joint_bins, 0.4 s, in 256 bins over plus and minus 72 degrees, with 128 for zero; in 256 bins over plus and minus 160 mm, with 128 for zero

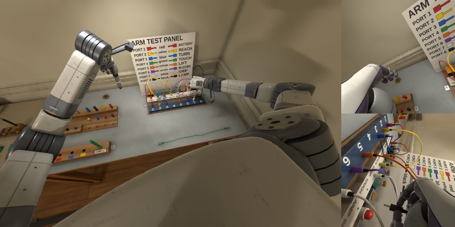R joints 32 67 -62 76 -4 13 14, 609 -466 130, 72 -26 -64, 42 90 10, 2, tips 17 34 106, 19 57 108, 7 45 63, -10 43 56, -22 42 51. L joints 64 7 -53 88 25 -99 53, 625 -13 356, 0 0 -100, -100 0 0, 96, tips 15 12 123, 21 -106 124, 4 -106 125, -13 -107 122, -28 -104 102. Torso joints 843. Base. Camera 112 -33 741, 48 -25 -84, -46 -89 0

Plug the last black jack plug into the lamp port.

121 116 141 112 126 139 106 0 127 126 129 128 130 129 128 127 130 128 127 130 128 127 130 128 128 128 128 128 128 128 255 128 128 128 128 128 128 128 128 128 128 128 128 128 128 128 127 128 128 128
